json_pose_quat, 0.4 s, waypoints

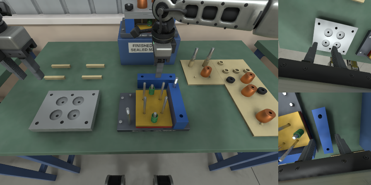R 490 -70 90, -1 0 -100, 100 1 -1, 56. L 370 300 173, 0 0 -100, 0 -100 0, 39. Base. Head 0 52. Camera 116 0 419, 62 0 -79, 0 -100 0
{"right": {"position": [0.490, -0.070, 0.090], "rotation": [0.003, -0.704, -0.711, 0.002], "gripper": 0.056}, "left": {"position": [0.370, 0.300, 0.173], "rotation": [0.001, -1.000, 0.001, -0.001], "gripper": 0.039}, "base": [0.000, 0.000, 0.000], "head": [0.001, 0.907]}

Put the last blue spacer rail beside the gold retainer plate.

{"right": {"position": [0.489, -0.071, 0.035], "rotation": [0.002, -0.708, -0.707, -0.001]}, "head": [0.000, 0.906]}
